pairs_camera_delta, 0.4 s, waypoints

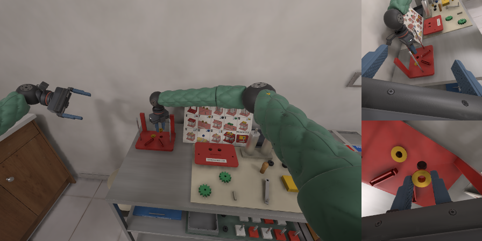R -128 52 973, 0 81 59, 79 -36 49, 31. L -449 -68 716, 95 21 25, -11 93 -35, 110. Base. Camera 1567, 0 -81 -59

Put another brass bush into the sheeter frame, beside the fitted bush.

R: position x=+0 y=+15 z=+11 rotation rx=-0.2 ry=+3.7 rz=+2.6 grip=-30 | L: position x=+0 y=+0 z=+0 rotation rx=+0.1 ry=+0.0 rz=+0.0 | base forward=+0 left=+0 turn_left=+0.0
